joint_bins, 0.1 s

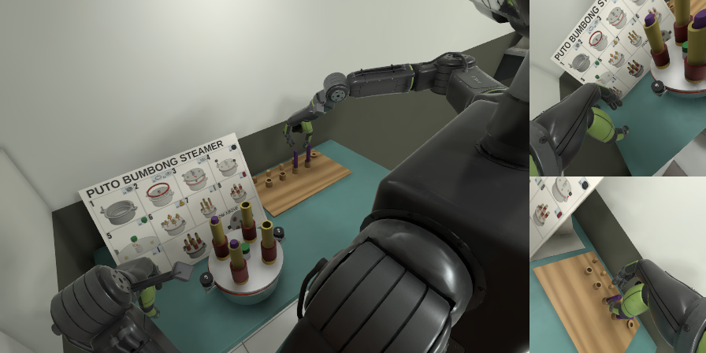R joints 90 57 -96 103 71 -51 31, 538 -221 992, -1 1 -100, 92 38 -1, 30, tips 15 24 124, 24 69 125, 6 70 125, -10 40 66, -21 39 60. L joints 8 25 33 126 49 -111 -22, 369 368 972, 0 0 -100, -93 36 0, 41, tips 15 -19 124, 23 -75 125, 6 -75 125, -10 -40 66, -22 -39 60. Torso joints 461. Base. Camera 11 356 1470, 61 -49 -62, -66 -75 -6

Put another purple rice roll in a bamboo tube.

125 126 128 119 132 132 120 80 128 128 128 128 128 128 128 128 128 128 128 128 128 128 128 128 128 128 128 128 128 128 108 128 128 128 128 128 128 128 128 128 128 128 128 128 128 128 128 128 128 128
